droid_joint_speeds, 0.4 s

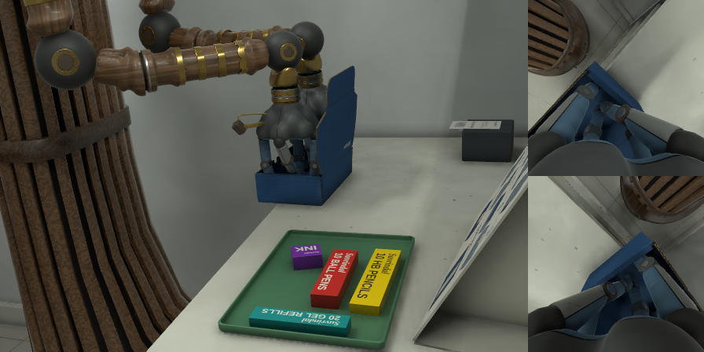R joints -41 -1 5 92 -2 -92 -53, 442 8 835, 0 -5 -100, 2 100 -5, 0, tips 0 29 159, 39 3 190, -1 43 192, -35 2 190. L joints -13 -11 2 102 -7 -92 -81, 447 206 840, 0 13 -99, 3 99 13, 0, tips 0 -28 161, 32 -12 189, -1 -36 190, -29 -15 188. Torso joints 623. Base. Camera 837 -1153 1254, -35 89 -30, 94 34 -9

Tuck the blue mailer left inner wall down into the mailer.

[0.07, 0.07, 0.06, -0.03, -0.02, -0.03, -0.14, 1.00, 0.000, 0.000, 0.000, -0.020, 0.006, -0.003, 0.000, -0.015, -0.004, 0.002, 0.001, 0.000, -0.01, 0.14, -0.02, -0.13, 0.00, -0.02, 0.03, 1.00, 0.000, 0.000, 0.000, -0.002, 0.006, 0.001, 0.000, 0.000, 0.000, -0.004, 0.016, 0.000, 0.000, 0.000, 0.000, 0.000]
